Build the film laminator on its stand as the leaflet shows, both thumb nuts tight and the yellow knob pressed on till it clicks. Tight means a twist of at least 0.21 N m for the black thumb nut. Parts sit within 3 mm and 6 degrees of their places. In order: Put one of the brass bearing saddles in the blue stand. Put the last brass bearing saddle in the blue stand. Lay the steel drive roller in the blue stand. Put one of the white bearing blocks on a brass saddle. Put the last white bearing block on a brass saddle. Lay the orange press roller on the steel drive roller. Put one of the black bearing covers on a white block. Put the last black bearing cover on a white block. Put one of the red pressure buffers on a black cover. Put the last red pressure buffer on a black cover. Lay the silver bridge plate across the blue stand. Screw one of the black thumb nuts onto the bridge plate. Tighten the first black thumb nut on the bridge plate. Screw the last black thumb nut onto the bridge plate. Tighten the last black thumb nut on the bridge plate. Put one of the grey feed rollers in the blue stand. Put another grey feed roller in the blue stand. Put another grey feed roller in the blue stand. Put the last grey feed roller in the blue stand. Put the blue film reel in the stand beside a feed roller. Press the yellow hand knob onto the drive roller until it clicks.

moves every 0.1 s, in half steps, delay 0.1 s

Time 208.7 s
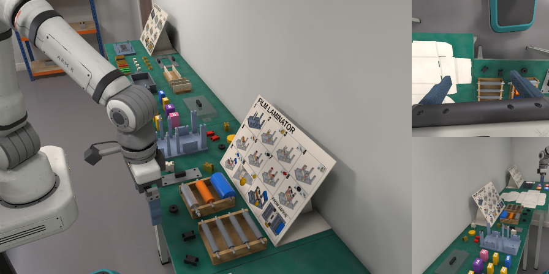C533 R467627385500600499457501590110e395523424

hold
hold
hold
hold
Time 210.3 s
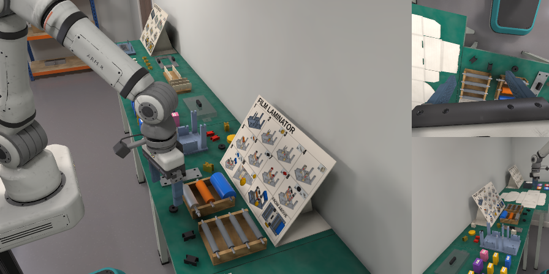C533 R475634402500600498438501578087e402524429

R531544598501444499460
R529544594503442500460
R528544593503440500500
R525544590500440500500
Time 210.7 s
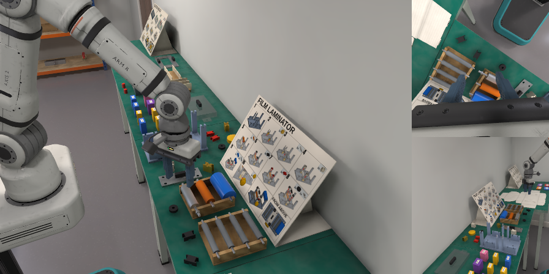C533 R482643422500600499413501549051e409526433

R523544589500440500500
R522542587501440499500
R520542589503440500500
R520542589501440499500
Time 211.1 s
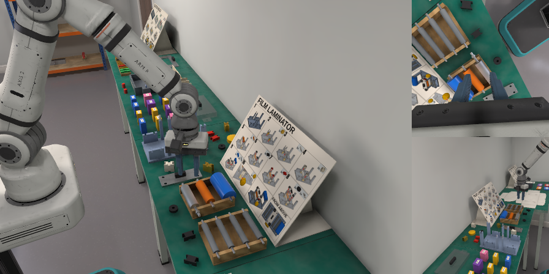C533 R487652441501600499400501508034e417529440

R519542587501440499500
R518540589500440500500
R519538590500440500500
R521540597500440500500
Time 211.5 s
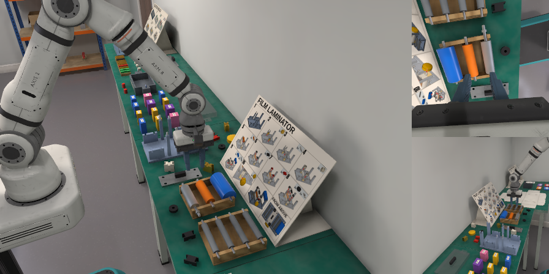C533 R491660460501600499406500466034e426534448

R521544600503442500500
R519548601503444500500
R519548599501448499500
R519548593501454499500
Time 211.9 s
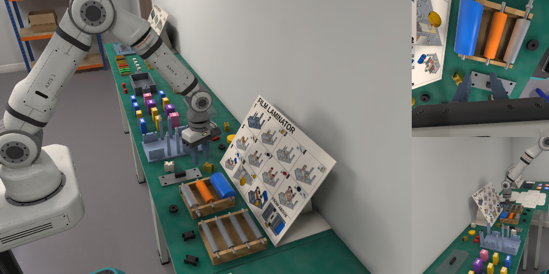C533 R495669481501600500428500431034e433541459

R519548582500460500500
R514546563501470501500
R510540548501480499500
R505528527501488499500
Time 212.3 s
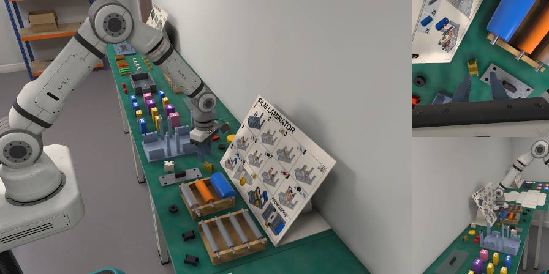C533 R498679497500600500448500415034e440551470

R502520513501492499500
hold
R500504500
hold
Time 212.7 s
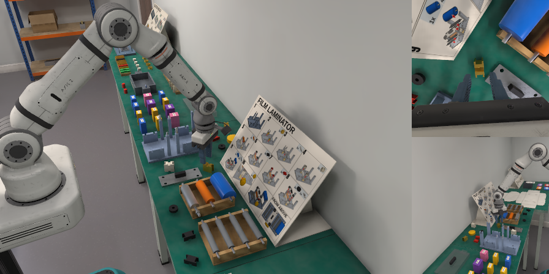C533 R498683500501600501452501412034e442554473

hold
R499508501
R499518504500502500500
R499526504
R499526501500502500500
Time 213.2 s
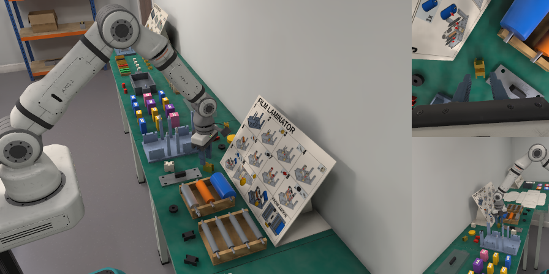C533 R498684500501600501451501413034e443555473

R497520500
R500514500
hold
R500502500
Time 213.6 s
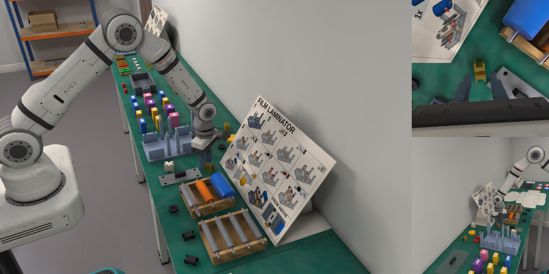C533 R498689500501600501451501413034e445558474

hold
R500500500500500500476
R500500500
hold
hold
